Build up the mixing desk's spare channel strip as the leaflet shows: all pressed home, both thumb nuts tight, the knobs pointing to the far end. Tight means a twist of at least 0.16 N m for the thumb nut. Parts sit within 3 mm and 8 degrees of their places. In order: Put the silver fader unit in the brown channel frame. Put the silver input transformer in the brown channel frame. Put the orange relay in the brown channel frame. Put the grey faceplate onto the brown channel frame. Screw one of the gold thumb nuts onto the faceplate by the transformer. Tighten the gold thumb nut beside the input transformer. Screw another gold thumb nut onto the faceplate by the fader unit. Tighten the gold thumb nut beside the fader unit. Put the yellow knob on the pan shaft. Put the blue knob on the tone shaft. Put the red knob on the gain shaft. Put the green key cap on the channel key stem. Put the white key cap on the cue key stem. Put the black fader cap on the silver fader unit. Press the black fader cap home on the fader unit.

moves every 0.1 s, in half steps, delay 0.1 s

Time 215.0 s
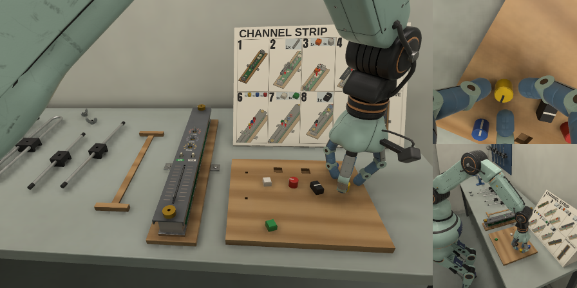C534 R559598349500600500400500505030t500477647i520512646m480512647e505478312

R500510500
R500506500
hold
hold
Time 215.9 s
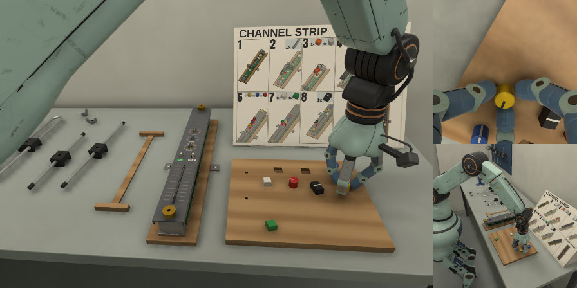C534 R559600349500600500400500505020t500482647i516510646m485509647e505479313

Rt500505500i496497500m505497499
Rt500502499i497499499m504498498
Rt500505497i493496496m507495495
Rt500508496i490494494m511493494
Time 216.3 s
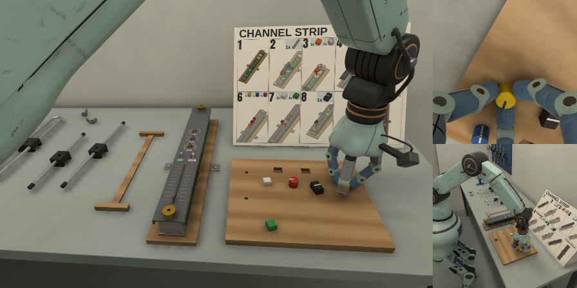C534 R559600349500600500400500505015t500485647i514508647m488507647e505479313

Rm510494494
Ri491495495
Rt500507496m509495495
hold
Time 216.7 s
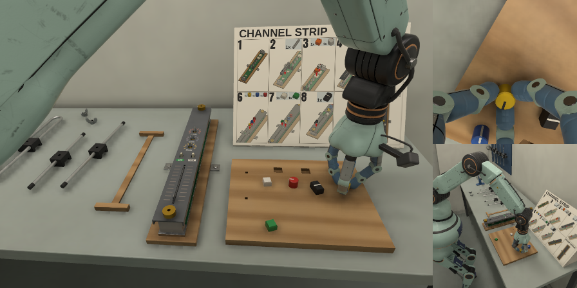C534 R559600349500600500400500505014t500485647i514508646m489507646e505479313

hold
hold
hold
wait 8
R500492500t500512494i484492491m515490491
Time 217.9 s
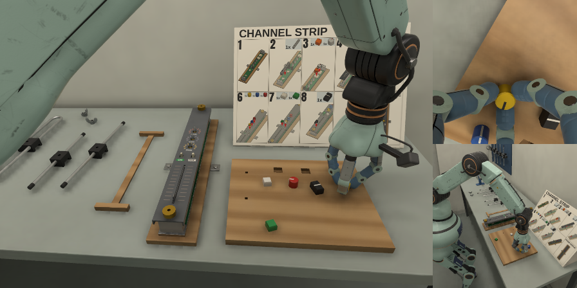C534 R559600349500600500400500505014t500485646i514508646m488507646e505479313

R500482500t500519490i476487484m523486484
R500478500t500520489i475487482m524485482
R500480500
R500488500
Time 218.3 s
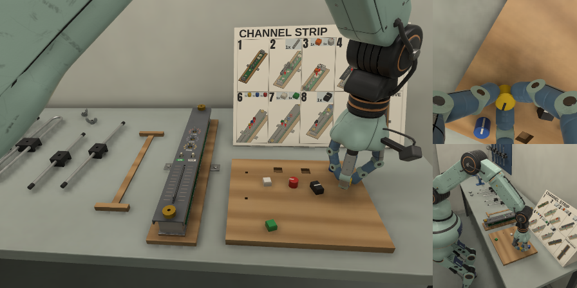C534 R559596349500600500400500505012t500486646i513507645m489507646e504477312

Ri476487484
hold
R500500500
R497498499
R490488503
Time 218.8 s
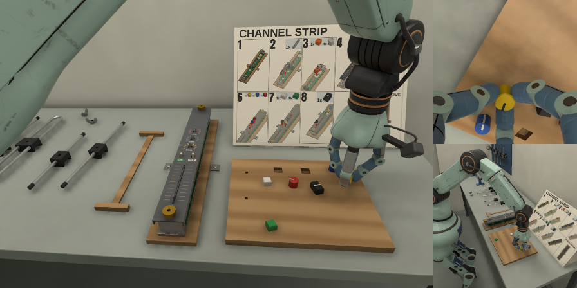C534 R559595349500600500400500505012t500486646i513508645m489506646e504476312

R477476508500502500500
R459470514500504500500
R445470520500506500500
R435478523500506500500
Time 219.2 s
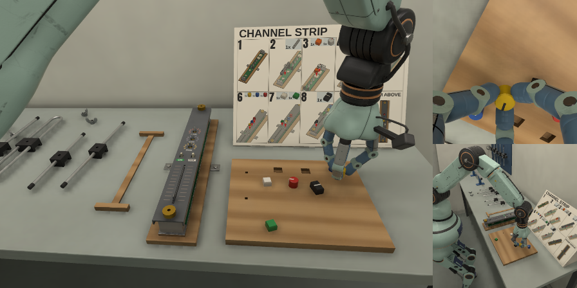C534 R553590351501600500400501507012t500486646i513508645m489506646e497470312

R430486526499506503500
R429492529499508503500
R427494529500508500500
R427494529500508500500i477486484
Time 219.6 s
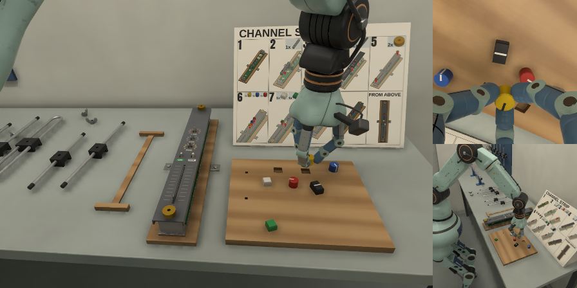C534 R538587357500600500401500513012t500486646i513508645m489506646e489465313

R424494529501508502500
R426494528501506502500
R427494525498506501500
R429496524498508501500
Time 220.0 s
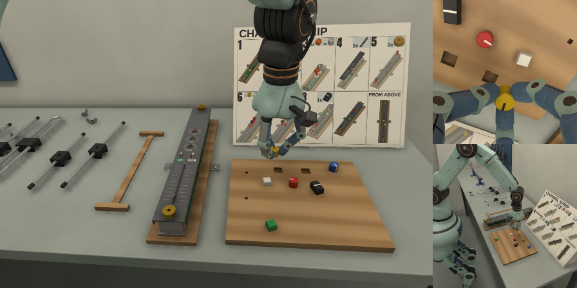C534 R521586363500600500402500518012t500486646i513507645m489506646e481462315

R428496527501508502500
R429492529501508502500
R429490529500508500500
R431490528500506500500
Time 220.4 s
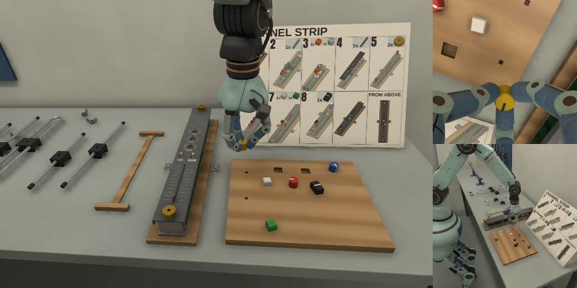C534 R506584368500600500403500524012t500486646i513507645m489506646e473459316

R431490525501506502500
R430494523501508502500
R433498524501508502500
R441504522
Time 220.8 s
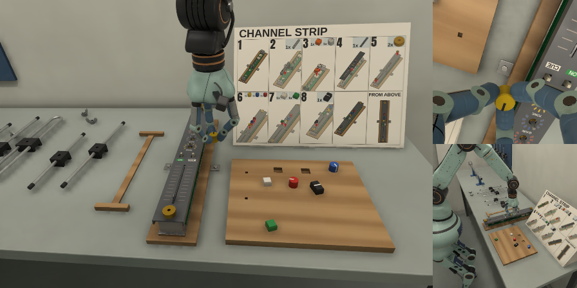C534 R490583374501600500404500530012t500486646i513507645m489506646e466458318

R451512518498502501500
R466512512498502501500
R478508510501502502500
R489504504
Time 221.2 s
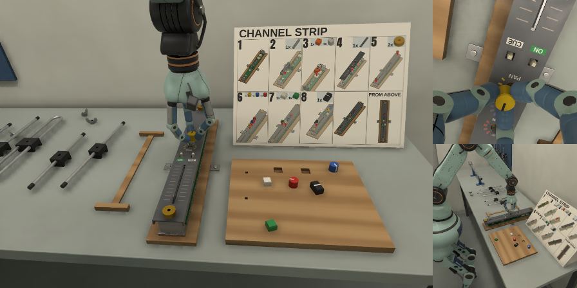C534 R481585377500600500405500532012t500486646i513507645m489506646e464459320

hold
hold
hold
R503502501
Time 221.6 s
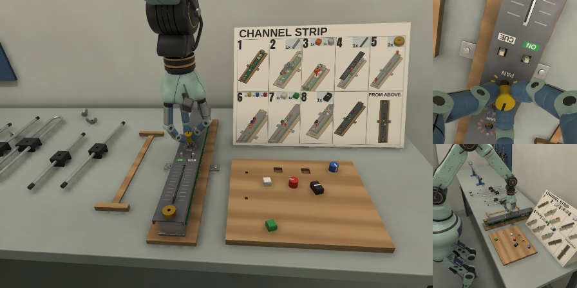C534 R480585377500600500405500532012t500486646i513507645m489506646e463459320

R503506501
R500506500
R500506500
hold
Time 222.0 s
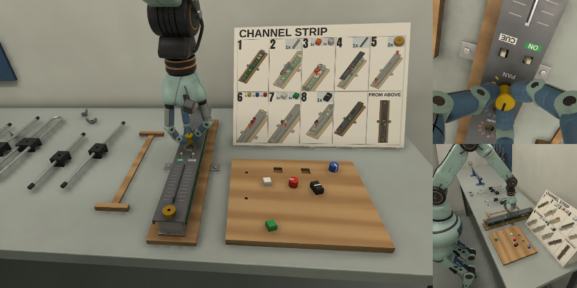C534 R480586377500600500405500532012t500486646i513507645m489506646e464460321

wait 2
R501502502
R501504502t500520488i476488484
R501506502
R500506500
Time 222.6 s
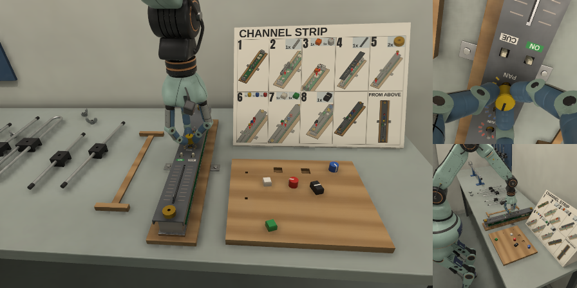C534 R480587378500600500405500532012t500486646i513507645m489507646e464460321

R500506500
R501508502
R501508502
R501506502
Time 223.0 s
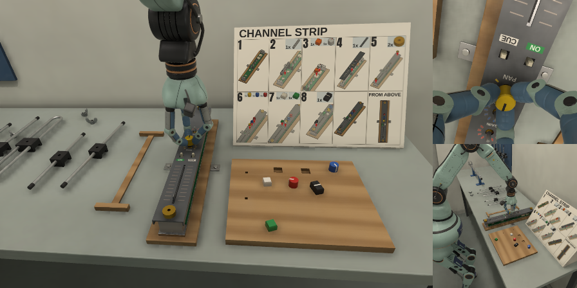C534 R480588378500600500405500532012t500486645i513507645m489507646e464461322

R501506502
R501506502
hold
hold
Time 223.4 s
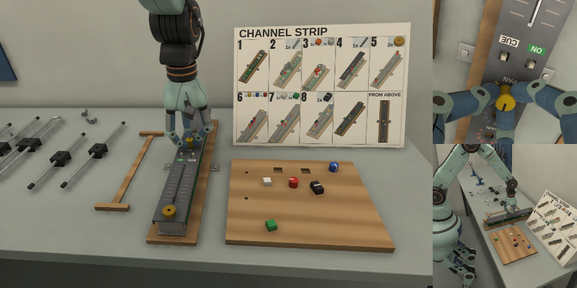C534 R480589378500600500405500532012t500486645i513507645m489507646e464461323

hold
R501502502
R498504501
R498506501
R499508503
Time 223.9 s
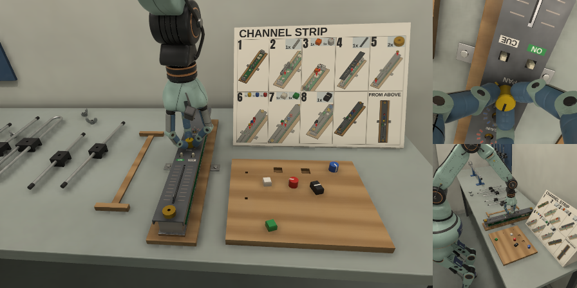C534 R480589378500600500405500532012t500486645i513507645m489507646e464461323

R499508503
hold
R499510503
R499512503
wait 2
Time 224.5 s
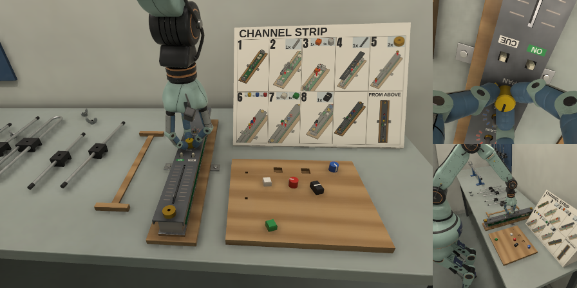C534 R480590378500600500405500532011t500486645i513507645m489507646e464462323

R501508502
R501506502
R501504502
R501502502
R500500500
R500498500
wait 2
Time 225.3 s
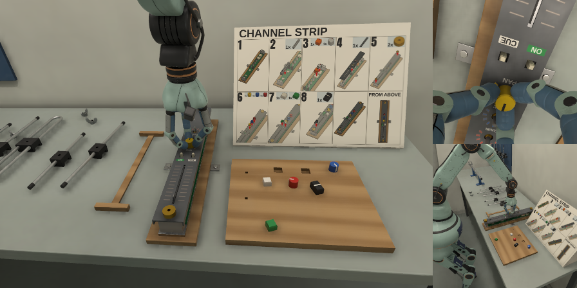C534 R480590378500600500405500532012t500486645i513508645m489507646e464461323

Rt500510495i488493493m513492492
Rt500499500i499500500m501500500
R500498500i501500500m499500500
R500496500
R500494500i499500499m501499499
R500490500
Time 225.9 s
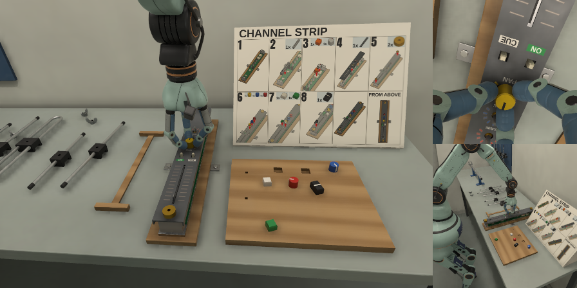C534 R480589378500600500405500532017t500484646i515508646m487508647e464461322

R500488500i498499499m502499499
R500486500t500502499
R500488500i497499499m503499499
Ri498499500m501500500
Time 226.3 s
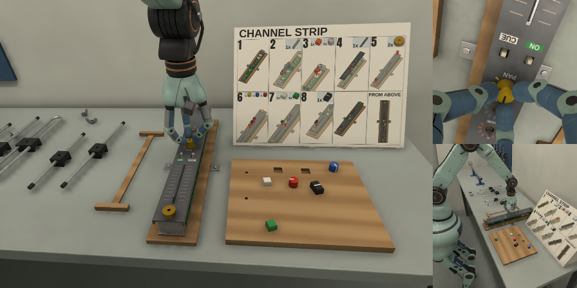C534 R480586378500600500405500532014t500485645i514508645m488507646e464460321

Rt500499501i500500501m498501500
Rt500498501i502500501
Rt500498501i502501501m497501500
R502496499500504500500t500493501i506503501m493504501
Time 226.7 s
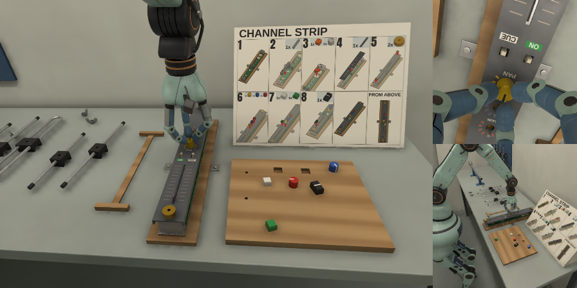C534 R480586378500600500405500532015t500484646i514508646m487508646e464460321

R506486499500512500500
R512480498500522500500i505503500
R520482495500532500500m498501500
R528490493499536498500
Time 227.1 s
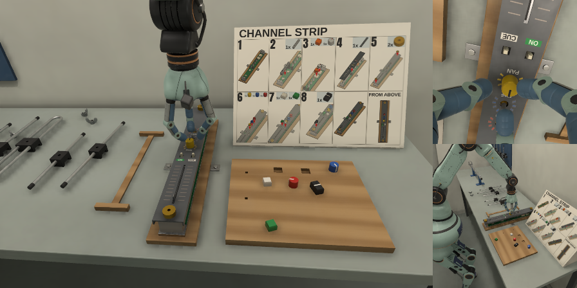C534 R483583377500600500411500546029t500478647i519511646m480511647e464458319

R536496494499538498500
R537500493500538500500
R538502495500538500500
R538502495500536500500
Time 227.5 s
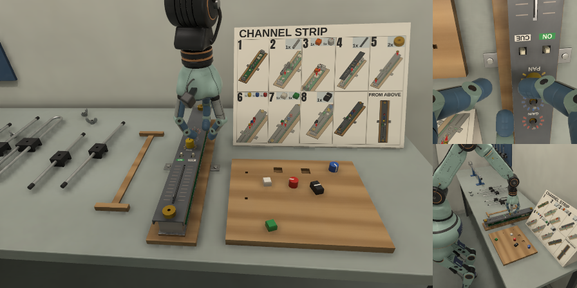C534 R490582376500600500425500567029t500478647i520512646m480511647e467458318

R539502492500536500500
R536502491500538500500
R537502493500538500500
R538502495500538500500
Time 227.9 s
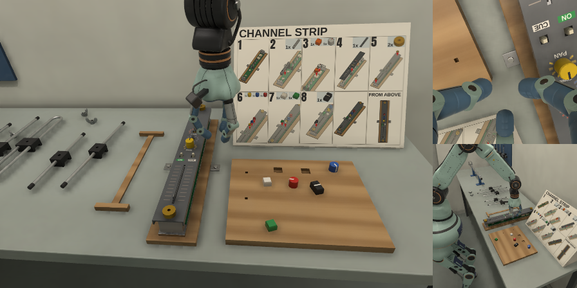C534 R499583374500600500450500587030t500478647i520512646m480511647e471460318

R537502493500536500500
R537502493500538500500
R536502494499538498500
R537502493499538498500
